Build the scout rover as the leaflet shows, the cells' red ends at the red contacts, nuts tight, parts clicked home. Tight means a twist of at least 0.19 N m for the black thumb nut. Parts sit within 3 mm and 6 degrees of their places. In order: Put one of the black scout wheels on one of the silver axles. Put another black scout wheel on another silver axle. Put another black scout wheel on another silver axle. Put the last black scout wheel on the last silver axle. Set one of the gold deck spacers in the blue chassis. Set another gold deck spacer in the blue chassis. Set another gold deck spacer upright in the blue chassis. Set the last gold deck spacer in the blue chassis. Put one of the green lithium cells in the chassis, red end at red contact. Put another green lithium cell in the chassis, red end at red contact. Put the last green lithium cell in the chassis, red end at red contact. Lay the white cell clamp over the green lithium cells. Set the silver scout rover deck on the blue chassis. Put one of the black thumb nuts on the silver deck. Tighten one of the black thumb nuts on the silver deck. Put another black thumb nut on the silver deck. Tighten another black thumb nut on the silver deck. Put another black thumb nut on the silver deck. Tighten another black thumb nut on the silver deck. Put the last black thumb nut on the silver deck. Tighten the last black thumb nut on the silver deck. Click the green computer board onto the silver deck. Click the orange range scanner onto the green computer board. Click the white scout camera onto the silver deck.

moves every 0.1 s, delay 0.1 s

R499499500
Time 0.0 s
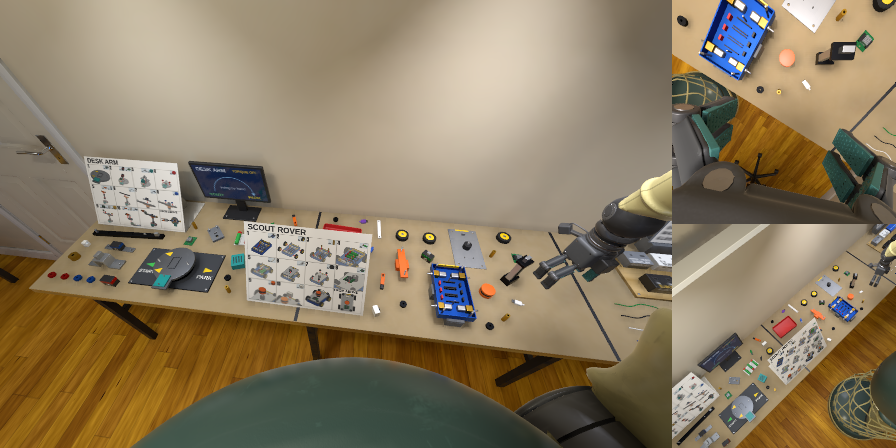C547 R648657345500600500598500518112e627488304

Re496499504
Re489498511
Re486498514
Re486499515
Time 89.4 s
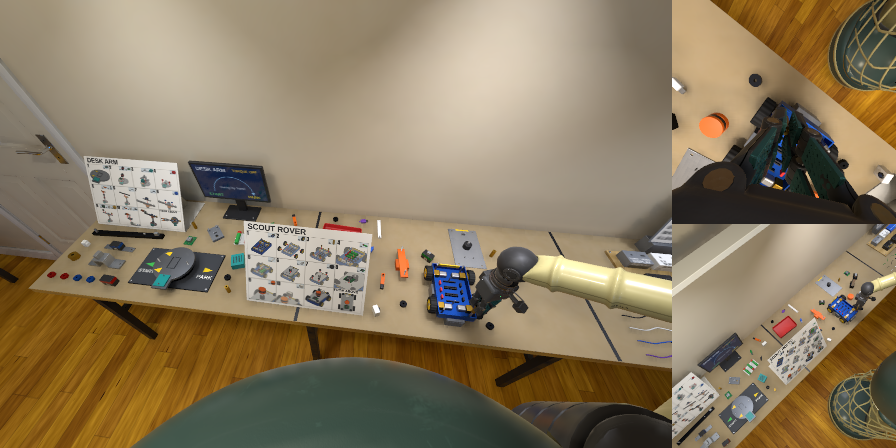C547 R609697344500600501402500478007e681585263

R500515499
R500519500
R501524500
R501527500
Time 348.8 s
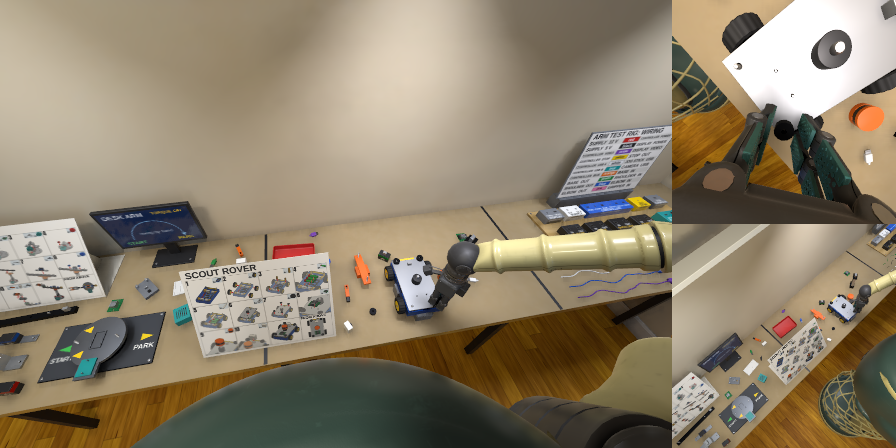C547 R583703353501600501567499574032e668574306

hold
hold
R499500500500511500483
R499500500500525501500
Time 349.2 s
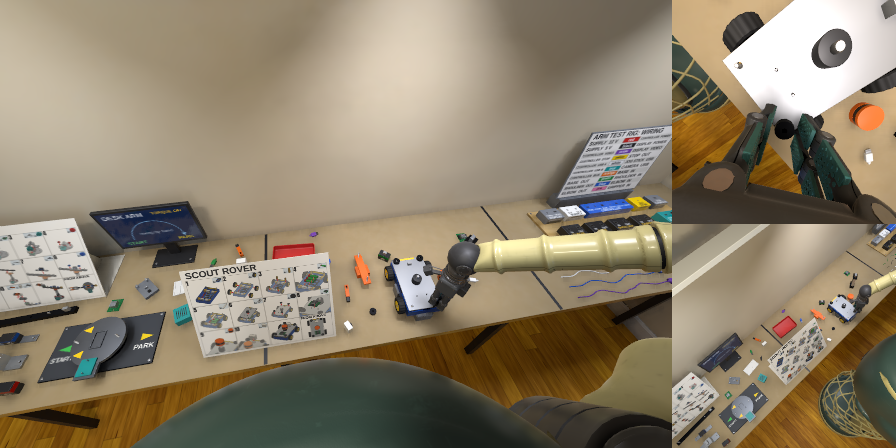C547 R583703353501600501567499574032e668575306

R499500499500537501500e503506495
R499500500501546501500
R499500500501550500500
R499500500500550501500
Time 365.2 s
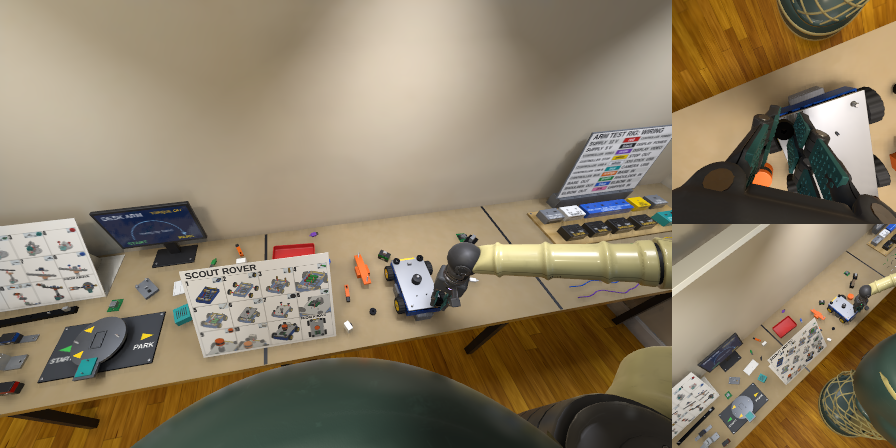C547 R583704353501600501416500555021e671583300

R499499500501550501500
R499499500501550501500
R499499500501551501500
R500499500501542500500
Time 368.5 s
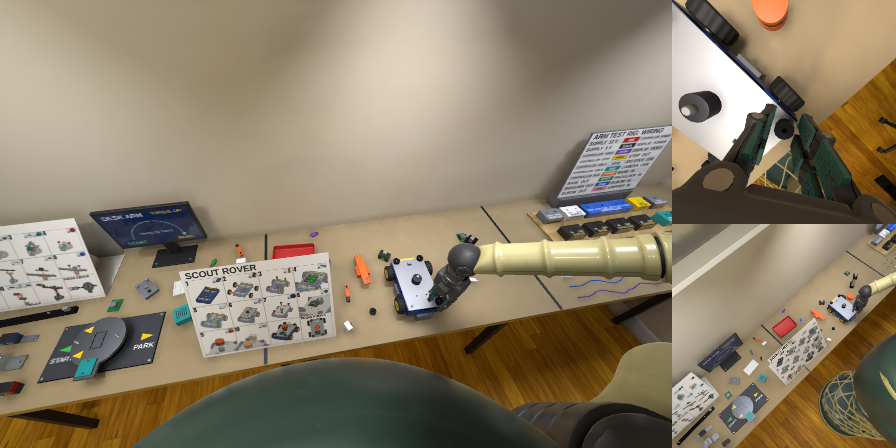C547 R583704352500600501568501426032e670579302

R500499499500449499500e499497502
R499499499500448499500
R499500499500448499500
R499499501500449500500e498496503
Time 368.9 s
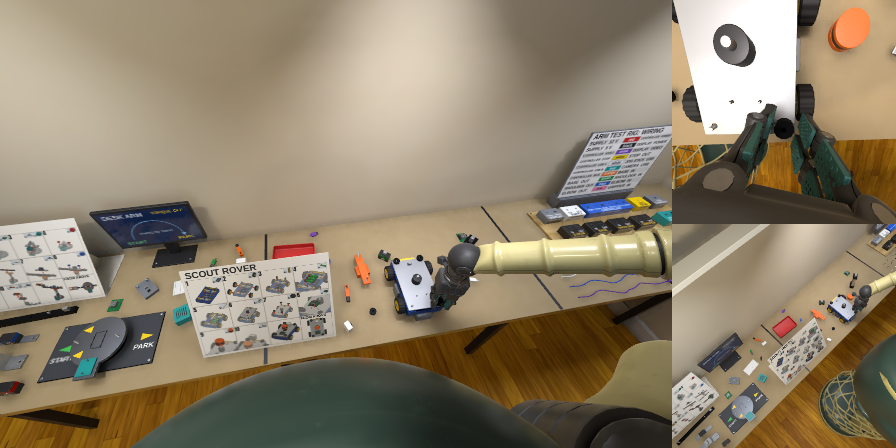C547 R583704352501600501600499495032e669577304

R499500500499466500500
R500500499500487499500
R500499500
R499499500500500500500
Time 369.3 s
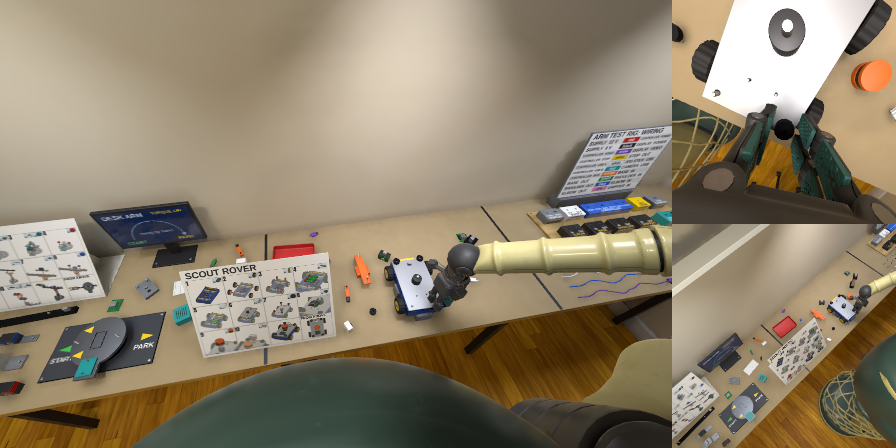C547 R583705352501600501594499535032e668576305

hold
R500500500500501500483
R500500500500509500500
R499500499500521500500
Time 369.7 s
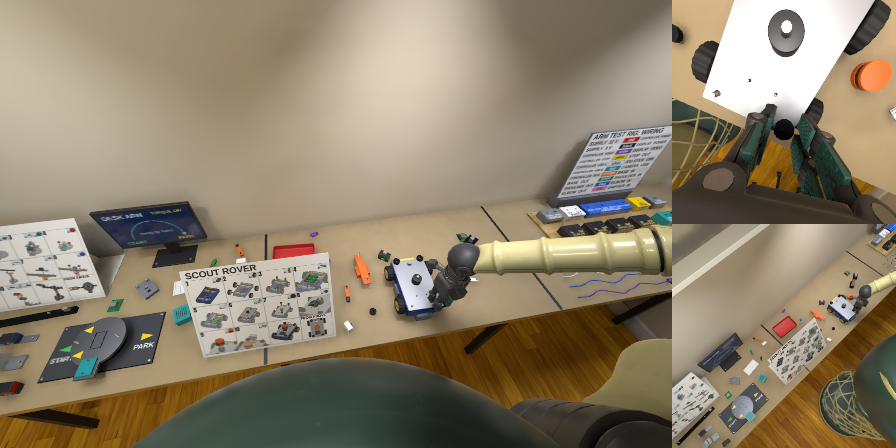C547 R583704352500600501594499533025e668576305

R499500499500535500500
R499500499500546501500e503506495
R499500499500550501500
R499500499501551501490
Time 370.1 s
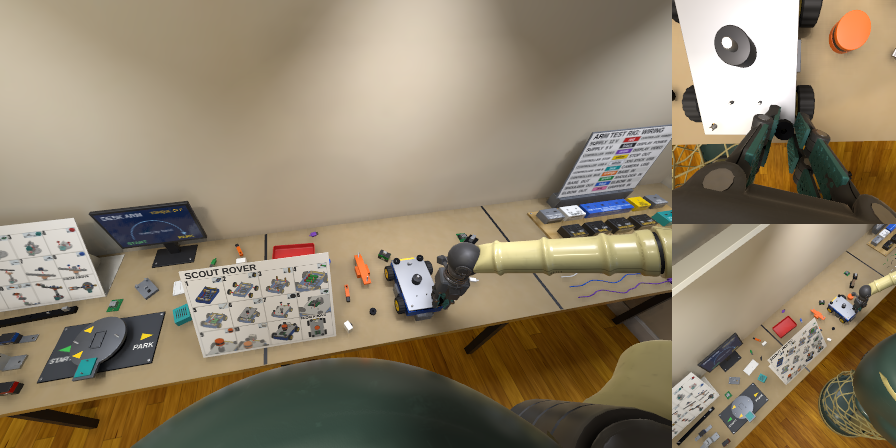C547 R583704352501600501597500477022e669577304

R499500500501551501500
R499500500501550501500
R498500500501549501500e502506494
R498500500501550501500
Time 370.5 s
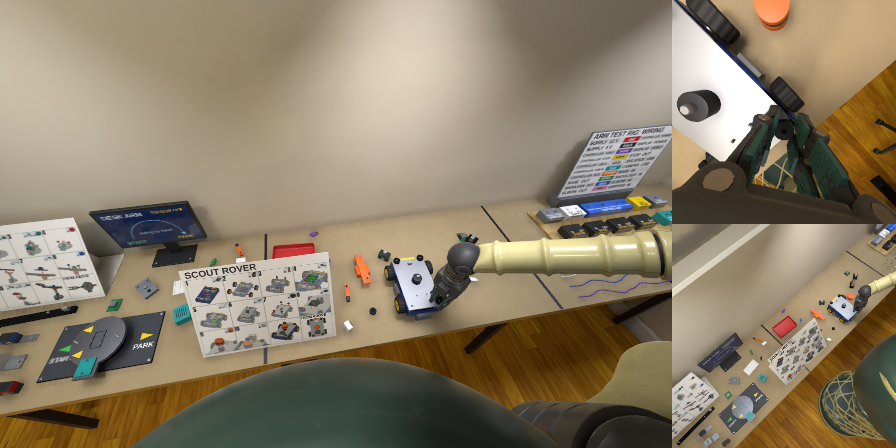C547 R583704352501600501554500416021e669578303

R499500500501550501500
R499500500501550501500
R499500500501550501500
R499500500502550501500
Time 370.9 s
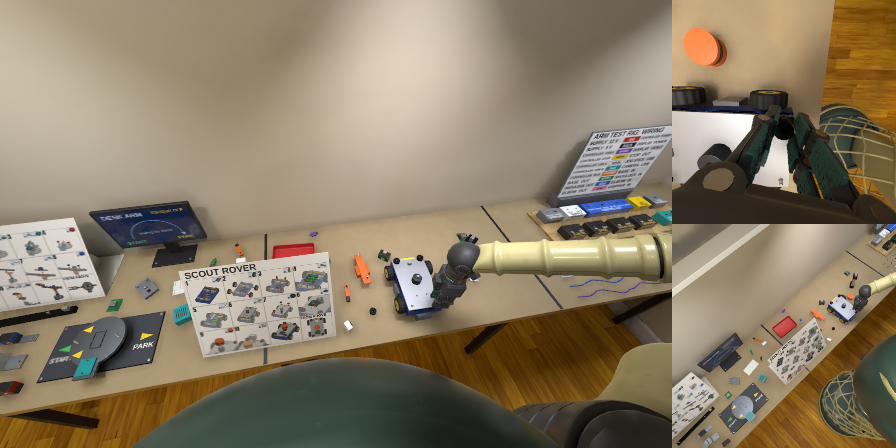C547 R583704352501600500481500402021e670580302

R499500500502550501500
R499500500501550501500
R499500500501550500500e501506496
R499500500501550500500
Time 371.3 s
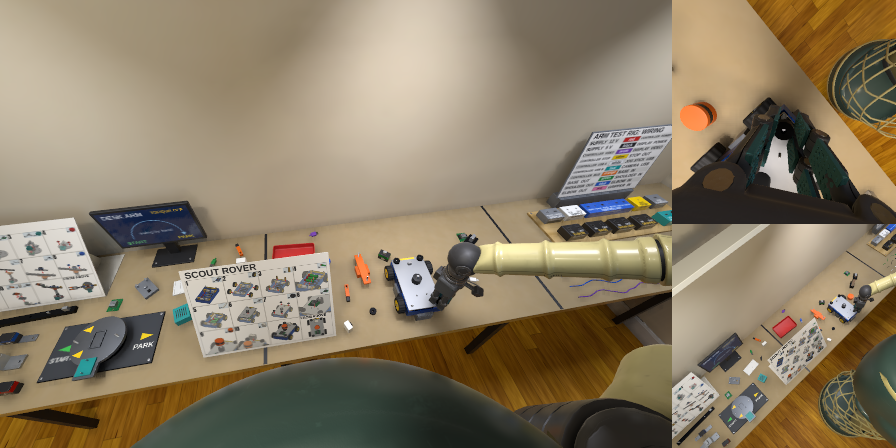C547 R583704352501600501419501442021e670581301

R499500500501550501500
R499500500501550501500
R499500500501550501500
R499499500501550501500
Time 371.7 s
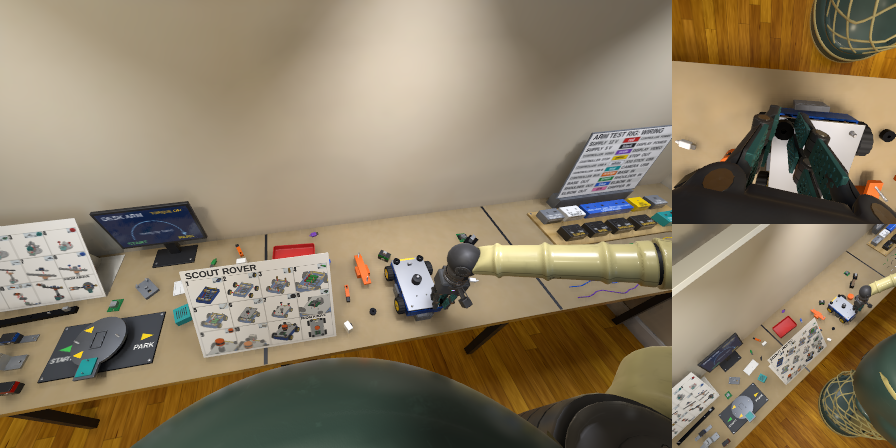C547 R583705352501600501401501514021e671583300

R499499500501550501500
R499499500501550501500
R499499500501550501500
R500499500501550501500
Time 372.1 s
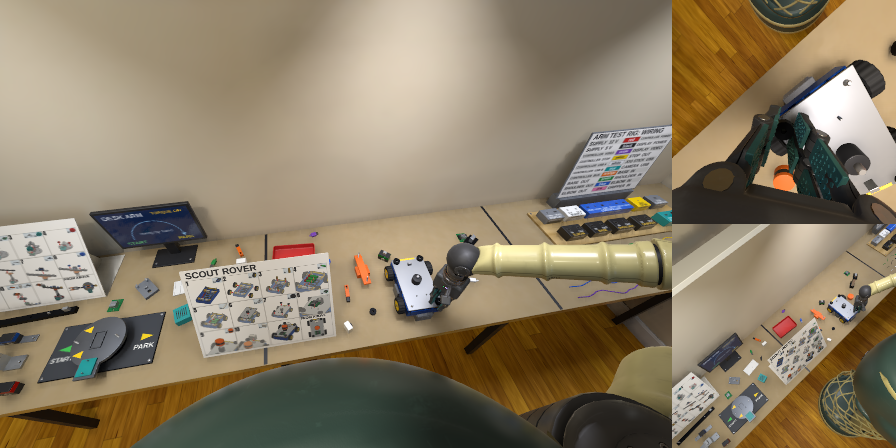C547 R583705352501600501438500578021e670584300

R500499500501550501500e502505494
R500499500501550501500
R500499500501538501500
R500499500501518500500
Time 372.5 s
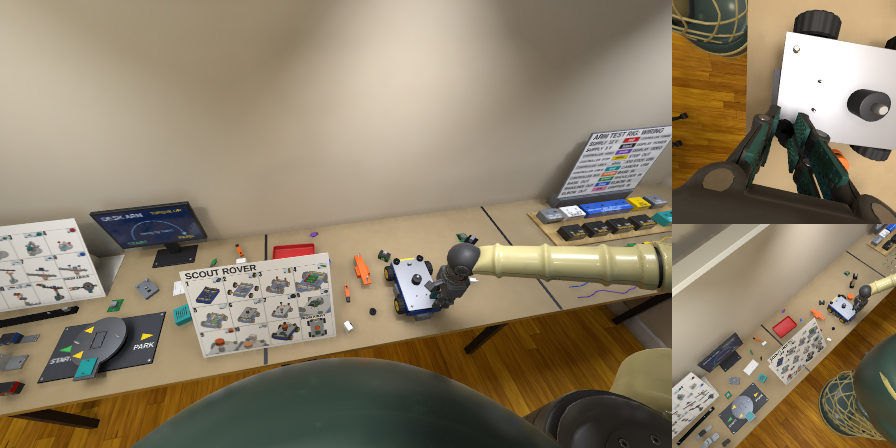C547 R583705352500600501507499600021e671585299

hold
hold
R500499500500489500514
R500500500500476499510
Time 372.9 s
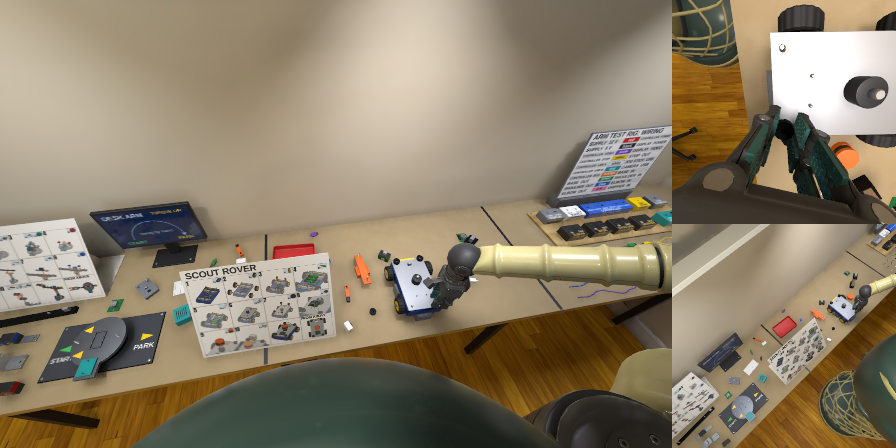C547 R583705352500600501513499599021e671585298

R500500500500463499500
R499499499500453500500
R499499499500449500500
R499500499500449499500
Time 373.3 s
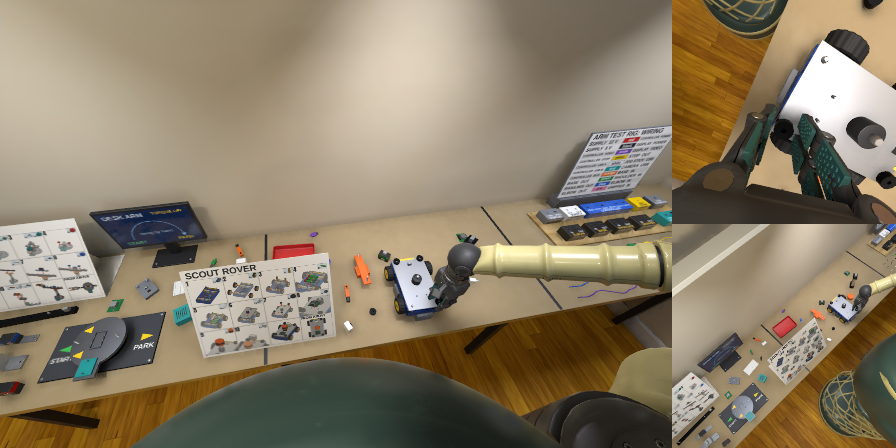C547 R583705352500600501455499589032e671585299

R499499500500449499500e499501501
R499499500500449499500
R500500500500449500500
R500500500500449500500
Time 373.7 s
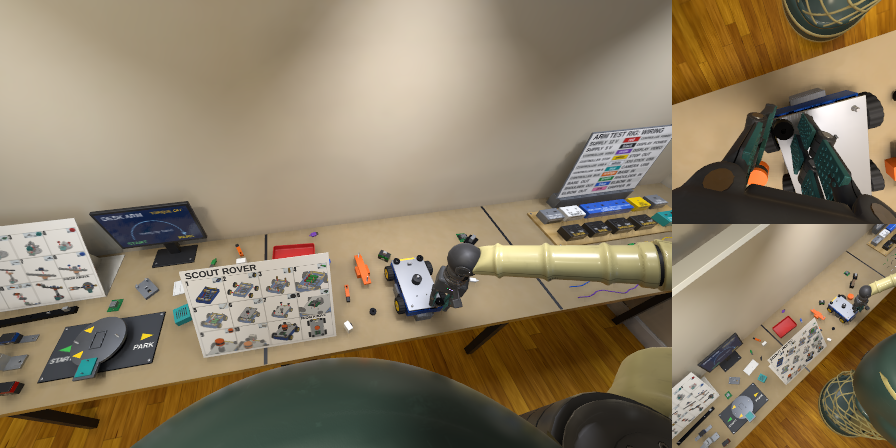C547 R583705352501600501405500532032e671584299

R499499500500449499500
R499499500500448499500
R499499500499449499500
R500500500499449499500e499499502
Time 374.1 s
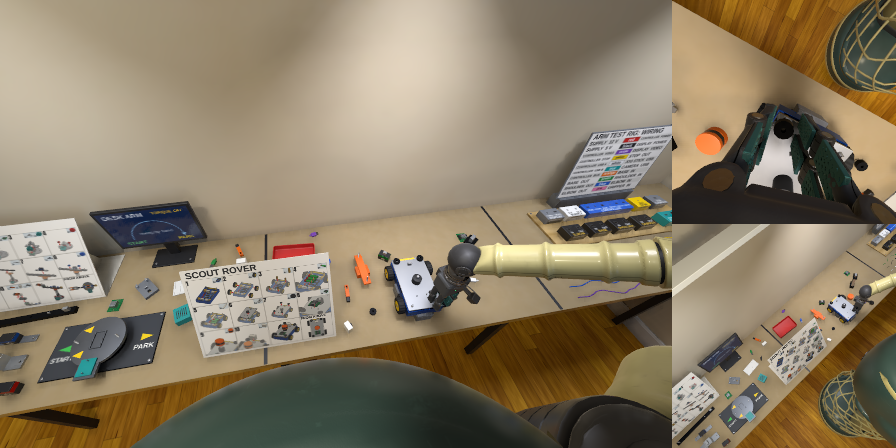C547 R583705353500600502410501456032e671582300

R500500500500449499500
R500500500500449499500
R499499500500449500500
R499499500499448500500
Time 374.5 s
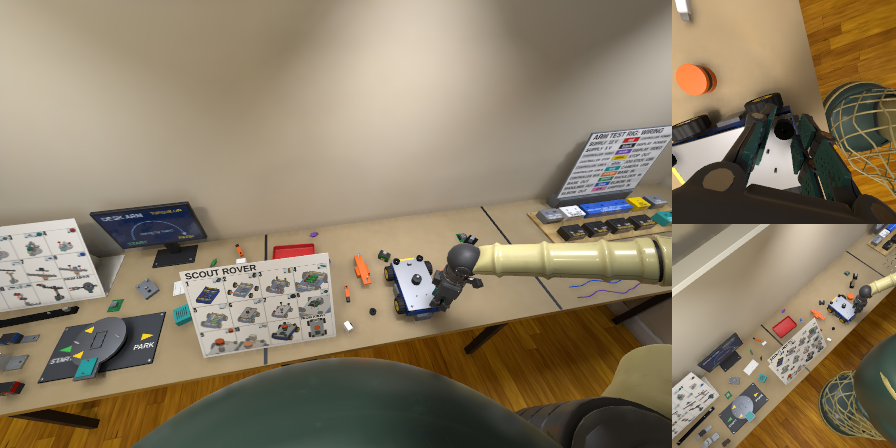C547 R583705353501600502467502406032e670582301

R500500499500448499500e500499500
R500500500500449499500
R499500499500449499500
R499499500500449499500
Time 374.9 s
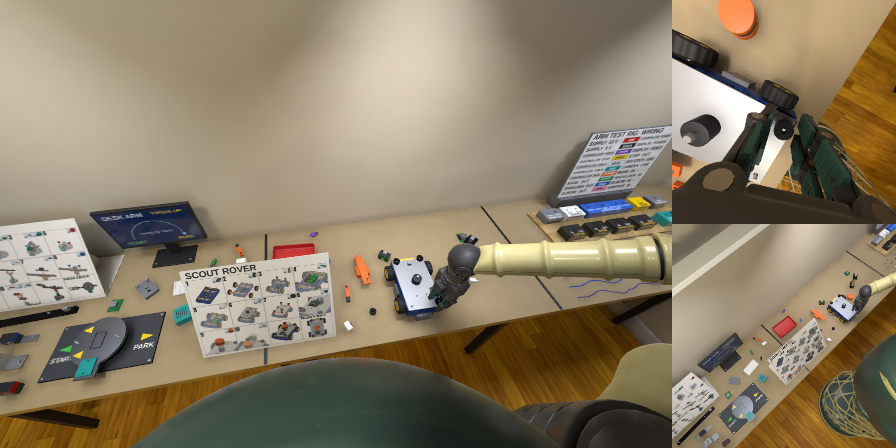C547 R583705353500600501543501410032e670581302

R499499500499449499500
R499499500499449499500e499497503
R499500499500451499500
R500500500500468500500
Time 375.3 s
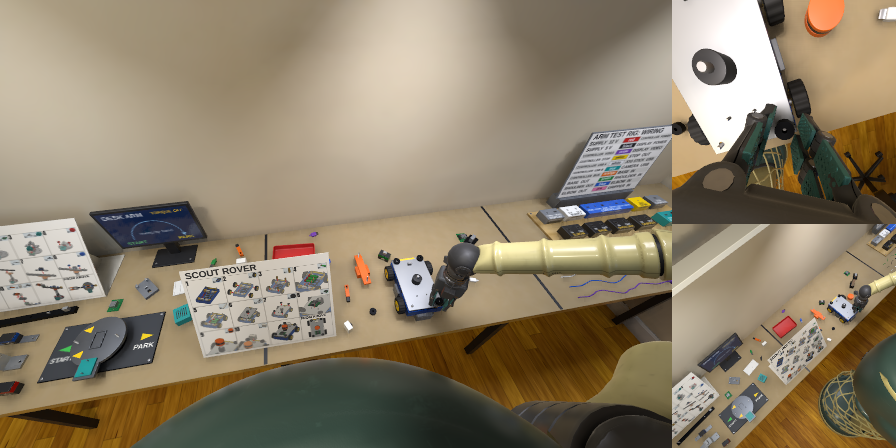C547 R583704352500600501594500466032e669578303

R500500500500488500500
hold
hold
R499499500500511500483
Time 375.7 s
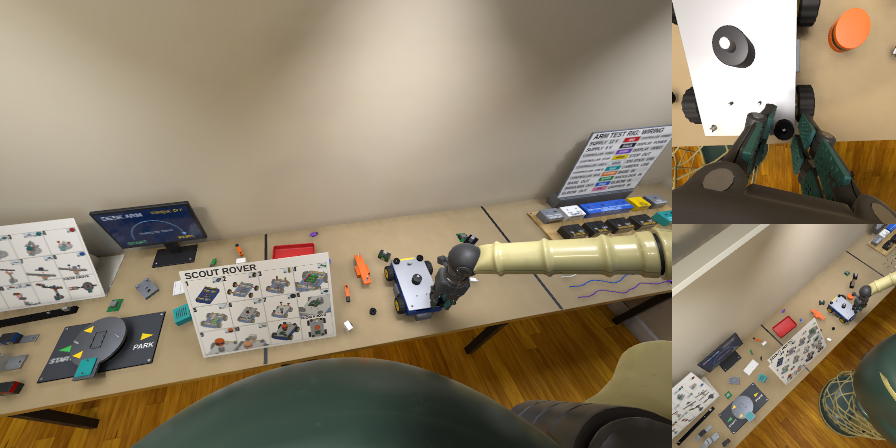C547 R583705352500600501599500485032e669578304

R499499499500523500500
R499499499500536500500
R499500500500545501500
R499500500500549501500e501506495
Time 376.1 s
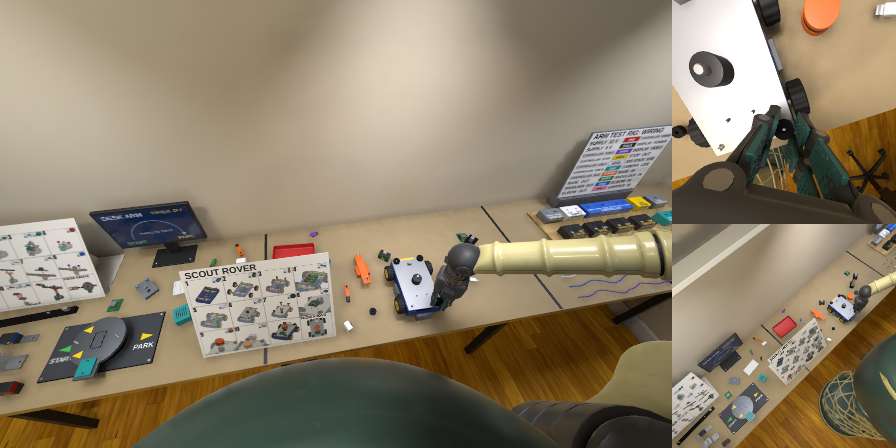C547 R583704352501600501584500446021e669578303

R499500500500550500500
R499500500501551501490
R499500500501550501500
R499500500501550501500
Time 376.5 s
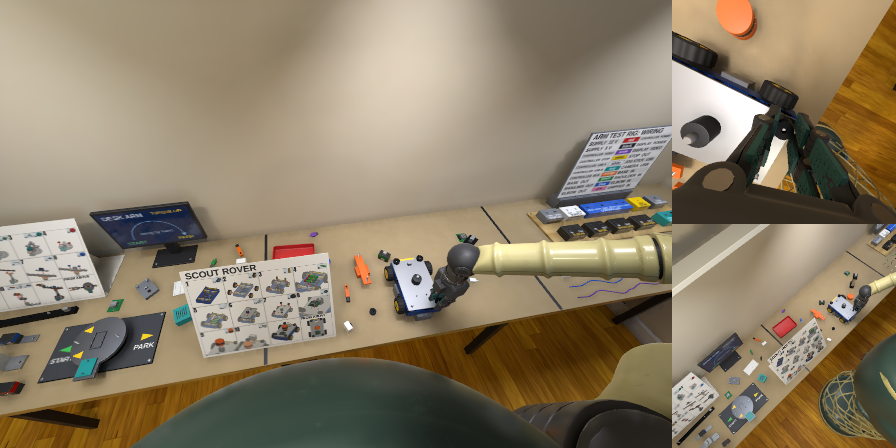C547 R583705352501600501524501403021e670580302

R499500500501550501500
R499500500501550501500
R499500500501550501500e502505495
R499500500501550501500
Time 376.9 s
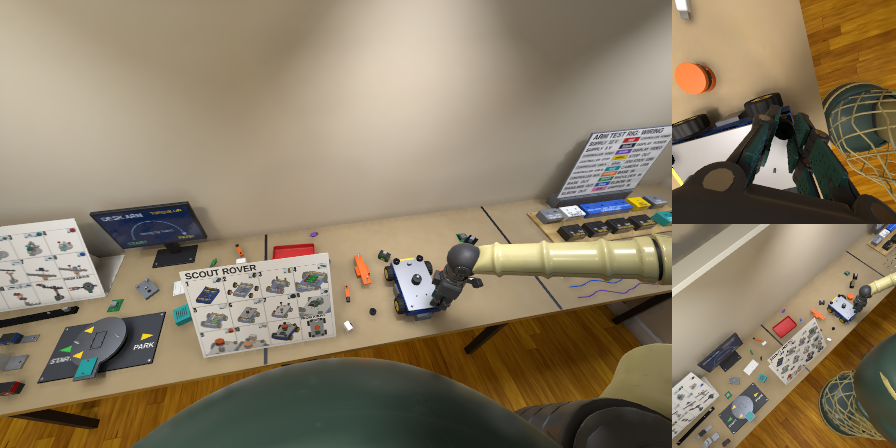C547 R583705352501600501450501413021e670581302

R500500500501550501500
R500500500501550501500
R500500500501548500500
R500500500500539500500
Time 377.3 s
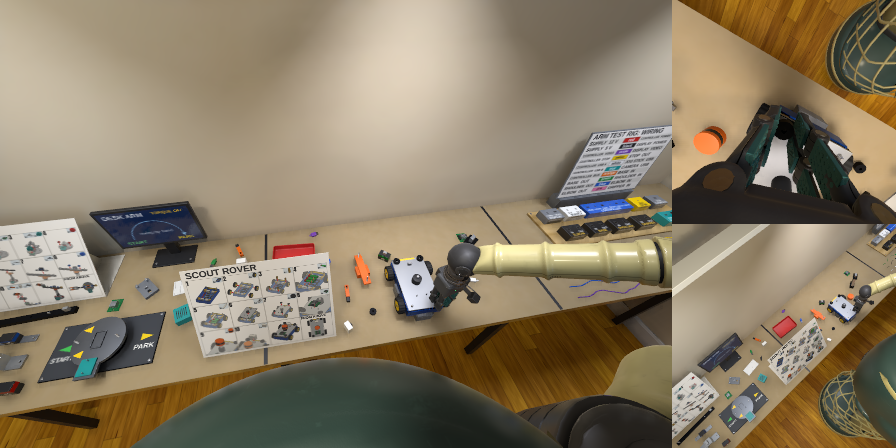C547 R583705353501600501404501471021e670582300

R499500500500531500500
R499500500501526500500
R499500500501523500500
R499500500500515500500
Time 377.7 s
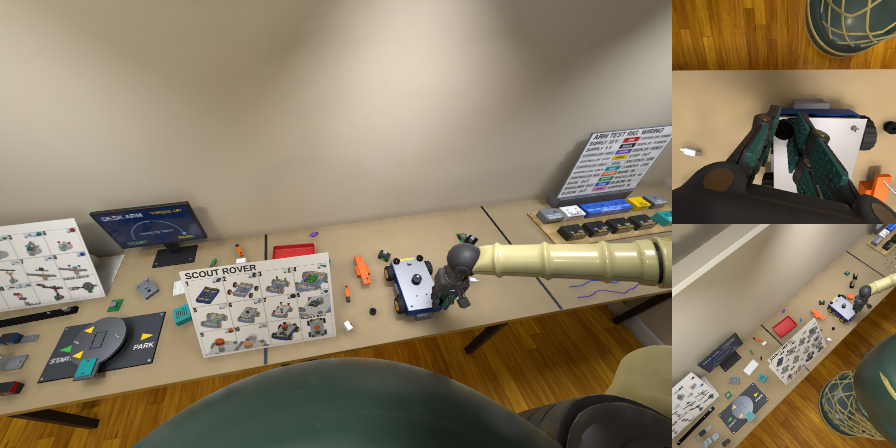C547 R583705353501600501401501517021e670583300

hold
hold
R499500500500506500500e503502496
R500500500500511501500
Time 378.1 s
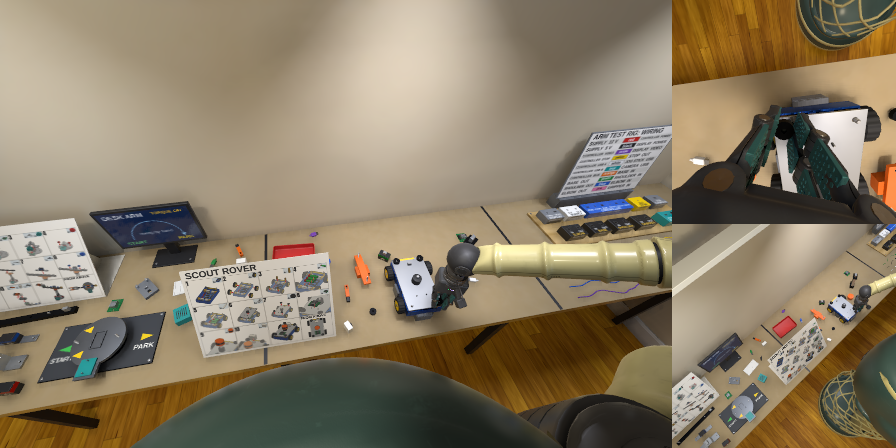C547 R583705353501600501403501526021e670583300

R500500500501511501500
R500500500501508500500
hold
hold
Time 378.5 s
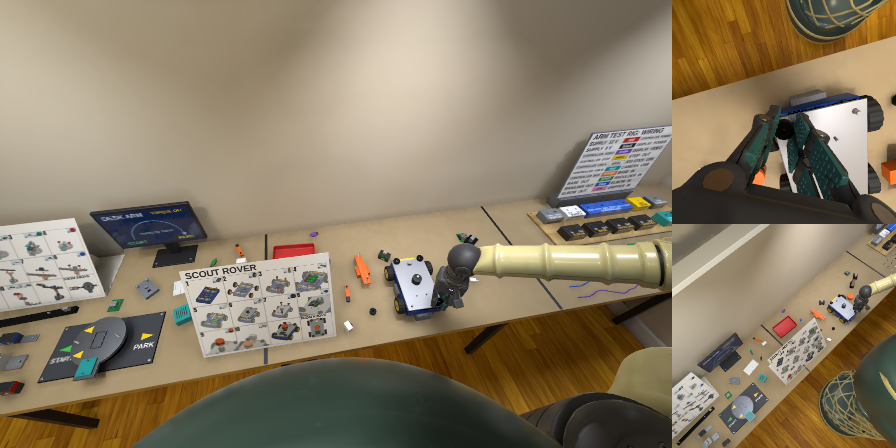C547 R583705353501600501407500538021e671584299

R499499500500501500514
R499498500500501500509
hold
hold
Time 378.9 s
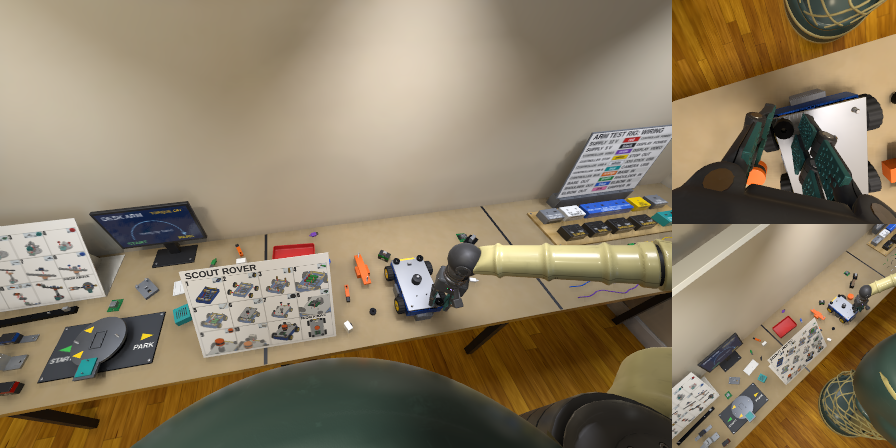C547 R583704353500600501408500538030e671584299

hold
hold
R500500499
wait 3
R498490500
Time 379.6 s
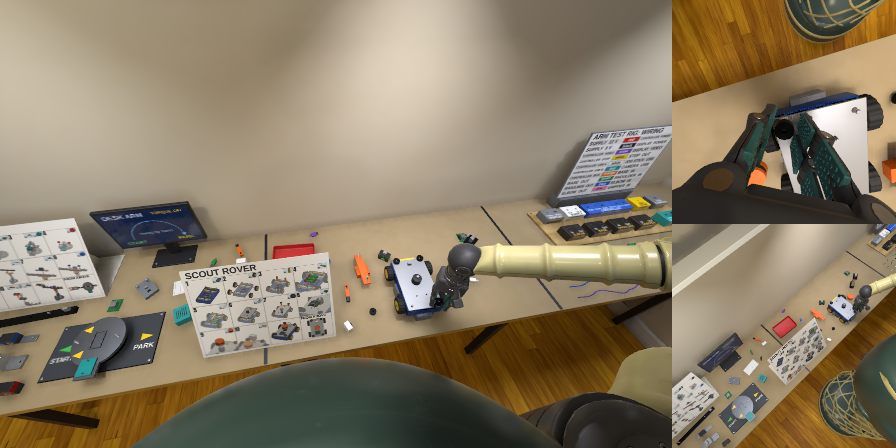C547 R583704352500600501408500539030e671584299

R495481500
R483478500500496500500
R469481499500491500520
R455489500499484499500
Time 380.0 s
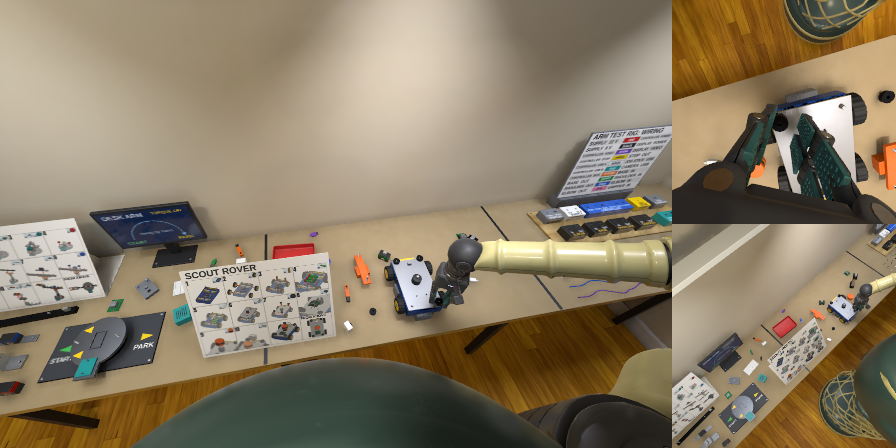C547 R580698353500600502407499536030e671583299

R446497501499477499500
R442501500499473500500e465502557
R442503500499471501500e461504555
R443510499500471501500e456506555
